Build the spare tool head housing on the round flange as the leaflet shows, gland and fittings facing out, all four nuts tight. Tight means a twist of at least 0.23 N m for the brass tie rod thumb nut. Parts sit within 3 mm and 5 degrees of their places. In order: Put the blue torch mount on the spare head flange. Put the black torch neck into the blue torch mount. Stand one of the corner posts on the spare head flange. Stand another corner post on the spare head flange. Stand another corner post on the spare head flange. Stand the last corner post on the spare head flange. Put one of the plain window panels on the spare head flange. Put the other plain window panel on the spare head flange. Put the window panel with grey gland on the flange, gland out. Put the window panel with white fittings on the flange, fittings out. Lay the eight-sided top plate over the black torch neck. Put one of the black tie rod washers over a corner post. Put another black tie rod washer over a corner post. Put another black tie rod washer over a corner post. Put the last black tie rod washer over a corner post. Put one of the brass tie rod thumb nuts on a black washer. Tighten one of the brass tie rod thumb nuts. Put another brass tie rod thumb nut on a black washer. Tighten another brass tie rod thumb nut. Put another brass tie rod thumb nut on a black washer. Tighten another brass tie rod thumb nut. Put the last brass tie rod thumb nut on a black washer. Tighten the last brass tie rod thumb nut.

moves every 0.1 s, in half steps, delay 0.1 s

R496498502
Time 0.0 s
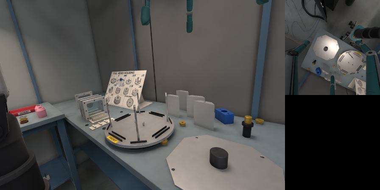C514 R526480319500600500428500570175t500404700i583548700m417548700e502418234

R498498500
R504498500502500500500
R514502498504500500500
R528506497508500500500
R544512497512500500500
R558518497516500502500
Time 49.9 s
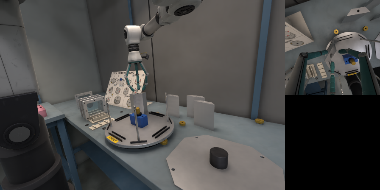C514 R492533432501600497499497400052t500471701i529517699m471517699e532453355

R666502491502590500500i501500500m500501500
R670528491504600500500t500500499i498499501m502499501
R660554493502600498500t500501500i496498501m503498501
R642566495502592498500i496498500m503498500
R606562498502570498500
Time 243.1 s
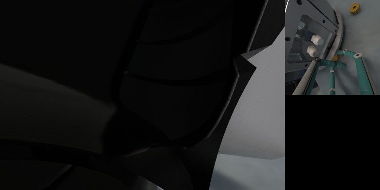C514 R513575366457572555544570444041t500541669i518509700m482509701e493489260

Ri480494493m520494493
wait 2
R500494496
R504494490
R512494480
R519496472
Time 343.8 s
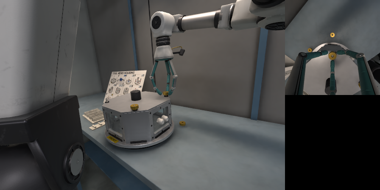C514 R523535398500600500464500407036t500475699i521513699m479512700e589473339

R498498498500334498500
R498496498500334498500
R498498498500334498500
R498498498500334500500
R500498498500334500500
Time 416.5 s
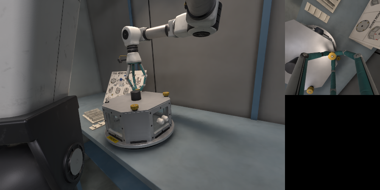C514 R488536433500600500576500564023t500481699i515508699m486512699e555467374

R498496496500648500500t500520493i473487489m525480488
R496496494500648500500t500522492i471485487m528478486
R496496494500646500500t500524492i469484486m529477485
R496496494500646500500i469485486
R496496494500646500500
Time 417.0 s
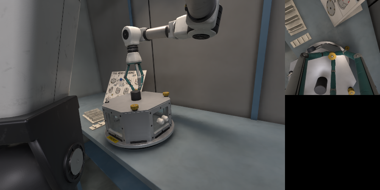C514 R488536433500600500596500472023t500482699i515508699m486512699e555469374

R494496496500646500500
R494496496500646500500
R494496496500646500500
R494496496500648500500
R492496496500648500500
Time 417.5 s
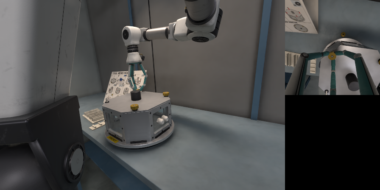C514 R488536432500600500531500405023t500482699i515508699m486511699e555472374

R492496498500648500500i469486486m528476485
R492496498500646500500
R492496498500642500500e492522498
R494496500500626500500e492522498
R494496500500608500500
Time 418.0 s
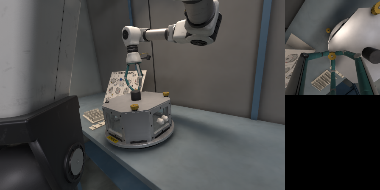C514 R488536432500600500439500421023t500481699i515508699m486511699e554475373

R494496500500594500500
R494496500500582500500t500524491i468487485m527475485
R494496500502566500500
R496496500502550500500i467488486
R496496500502538500500
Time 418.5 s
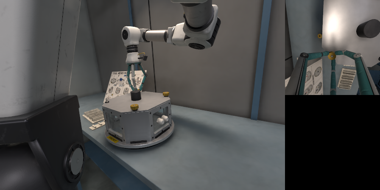C514 R488536432500600500405500470023t500481699i515506699m487512699e552478373

R498498498500494500500i467490486m525474486
hold
hold
hold
hold
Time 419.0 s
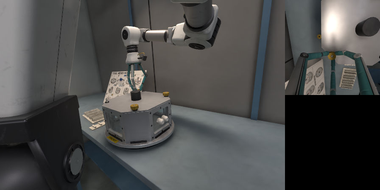C514 R488536432500600500405500468022t500481699i514508699m486511699e552478373

R498498498500520500500
R498498500500540500500m526474485
R496498500500556500500
R496498498500558500500
R498496498500556500500i466491486m525472485
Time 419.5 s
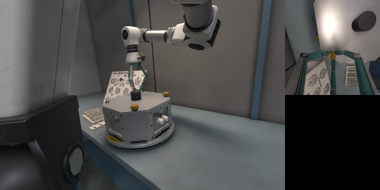C514 R488536432500600500401500486023t500481699i515507699m487511699e552478373

R498496498500550500500
R498496498500542500500
R498498498500534498500t501525491i466492486m523470485
hold
R498498496500514500500t501525491i471485486m521470486
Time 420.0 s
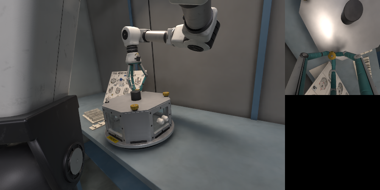C514 R488536433500600500401500515022t500480699i512511698m488512699e552479373

hold
R500496496500504500500
Rt501526491i472484487m521470486
hold
hold
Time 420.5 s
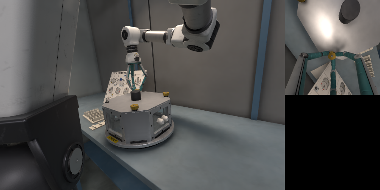C514 R488536433500600500402500519022t500480699i512511698m488511699e552479373

R500498496500512500500t501526491i473483487m521470486
R500498496500524500500
R500498496500530500500t501526491i474482488
R500496496500530500500
R500496496500522500500
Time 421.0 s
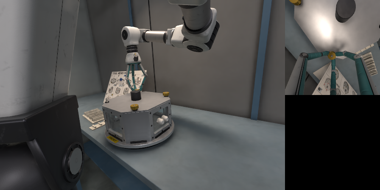C514 R488536433500600500404500529022t500480699i512510698m488511699e552480373

hold
Ri472482486m523474486
hold
Rt501525491i472480486m525477487
hold
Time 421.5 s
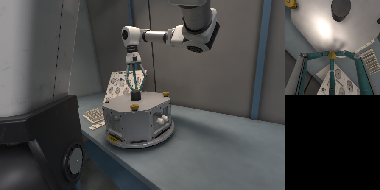C514 R488536433500600500406500535022t500480699i514510699m485506699e552480373

R498498494500504500500t501525491m525478487
R498498494500514500500t501526491i473479486m525479487
R498498494500526500500
R498498494500532500500
R498498494498532498500t501526491i473479486m525480487
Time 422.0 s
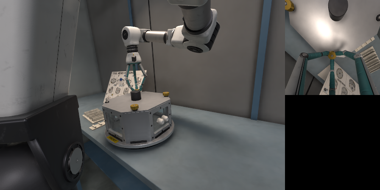C514 R488536433500600500409499542022t500480699i515509699m486507699e552480372

R498498494498524498500
hold
R496498492500508500500
hold
hold
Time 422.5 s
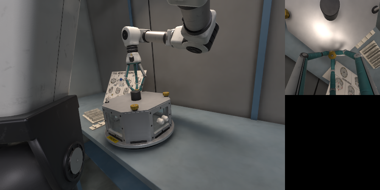C514 R488536433500600500415500553022t500480699i517507699m488509699e551481373

hold
R498496496500500500500t501526491m522478488
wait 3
R498498496
hold
Rt501526491i470481486m521479489
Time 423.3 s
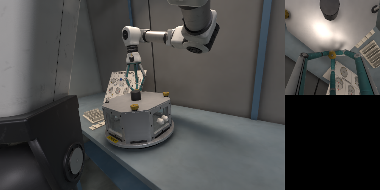C514 R488536433500600500416500554022t500480699i517507699m488508699e551481373

Rt501526491i469481485
Rt501524491i471482486m521482490
R498498494500496500500t501512497i486491495m510490496
R496498492500488500500t500499500i500500501m500499500
R496498492500458500500i501500500m499500500
R496498492500418498500t500498500i501500500m499500500
R496498492500382498500i502500499m499500499
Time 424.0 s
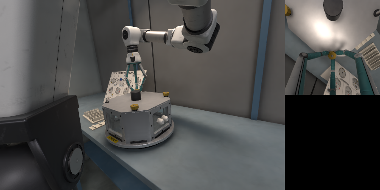C514 R488536433500600500410499544027t500478699i518509700m485510700e552481372

R496498494500362498500t500497500i503501500m499501499
R496498494500354500500t500497500i504503500m496504499
R500496496500352500500m494504500
R500496498500378500500i501502500m496502500
R500498498500422500500i500501500
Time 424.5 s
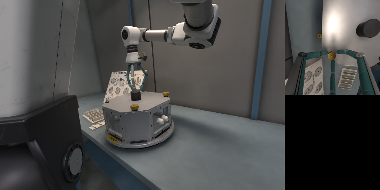C514 R488536432500600500410500456038t500475699i522512699m479513699e553477373

R498498498500462500500
hold
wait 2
Ri499500500m499500500
R498496500t500504500i495498500m503498500
hold
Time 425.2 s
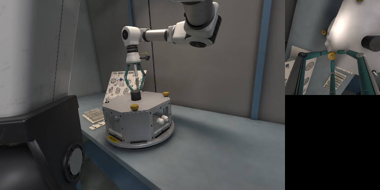C514 R488536432500600500424500435037t500475699i522512699m478513699e553476373

R496496500500502498500t500504500i496498500
R496496500500506498500t500504500i496497500m503498501
R496496498500512500500t500499500i496497500
R498496498500520500500i499500500m503498500
R498498498500534500500m505497500
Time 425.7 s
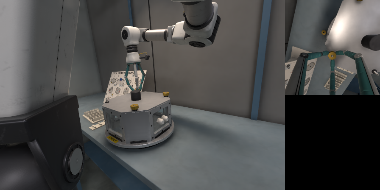C514 R488536432500600500422500437028t500478700i517509700m483510700e553476373

R498498498500548500500i500501499
R498498498500558500500t500504499i493496498m505497498
R498498498502562500500t500512497i483491494m513491494
R498498500502556500500t500515495i479489492m518488492
R498498500502548500500t500516495i476489491m520485491
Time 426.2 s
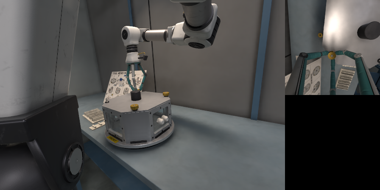C514 R488536432500600500407500463025t500479699i516508699m487511699e552477373

R498496498500532500500t500518494i473488489m520482490
Rt500521493i469486487m520479489
Rt500523492i465486485m522476487
Rm521475487
Ri465487485
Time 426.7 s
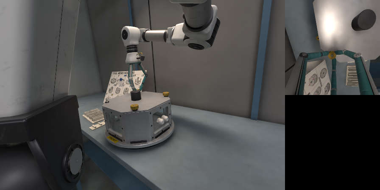C514 R487536433500600500401500483023t500480699i517507699m491512699e552478373

Rm520474487
R500496498500504500500
R500496498500518500500i465488485m519473487
R500496498500532500500
R500496498500540498500m519472487
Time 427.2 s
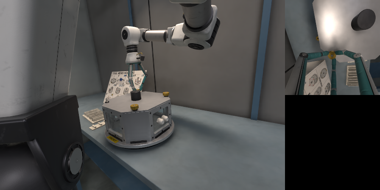C514 R487536433500600500401500485023t500480699i516507699m491512699e552478373

R500496496500540498500m518471487
R500496496500530500500m517470488
Ri464488485m516469488
R500496496500510500500
Ri463490485m518471487
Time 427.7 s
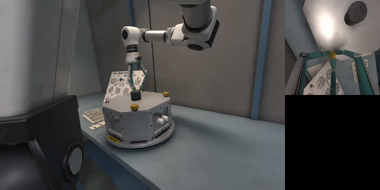C514 R488536433500600500400500506023t500480699i516507699m489511699e552479373

hold
Ri467491486m521470486
R500498500502504500500
R500498500502516500500
R500498500502530500500
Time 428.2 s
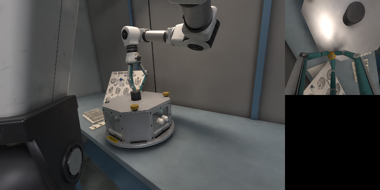C514 R487536432500600500400500508022t500480699i514506699m487511699e552479373

R500498502500540498500i467492486m520469486
R500498502500542498500
R500496502500538498500i466494486m519467486
R500496502500532500500
Ri465497486
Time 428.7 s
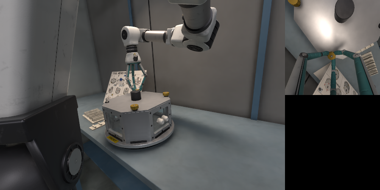C514 R487536432500600500405500530022t500480698i515504699m488512699e552479373

Ri465498486m518465485
hold
Rt501523491i465499486
hold
Rt501523492i464500486
Rt500517495i475494491m518477490
Rt500506499i491500498m505491498
R500494500t500499500i500501500m499500500
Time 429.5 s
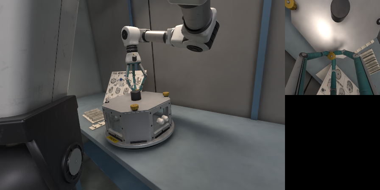C514 R487536432500600500407500536022t500480698i515504699m489513699e551480373

R500490500t500499500i500501500m498500500
R498484500t500498500i500502500m497499500
R498474498t500498500i500502499m497499500
R500466498t500494500i504504499m493502500
R510458500500496500500t500493500i508508499m490503500
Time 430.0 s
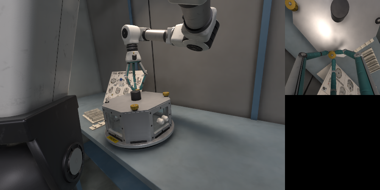C514 R488533433500600500407500537029t500477698i518507699m485513699e552479373

R528456507502488502500t500496501i507507501m491501500
R562454515502462506500i503504501
R594464522502434510500m498499500
R613500528502408516500
R615546532500392518500
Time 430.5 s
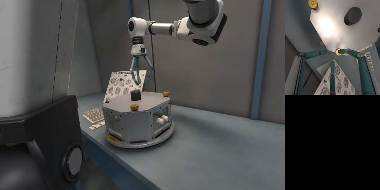C514 R500526436495600500401495509045t500471699i525514700m475515699e559474370

R599594534498384520500
R577624536496380520500
R555642533492380518500
R539648531490382516500
R523644526490392514500
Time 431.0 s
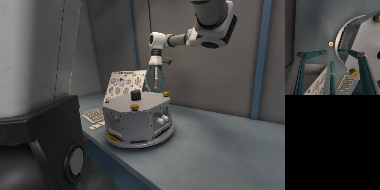C514 R515548442486598487424481438045t500471699i525514700m475515699e559480369

R516630520490406510500
R508598514494434506500
R504566508498460502500
R502538502
R502520500
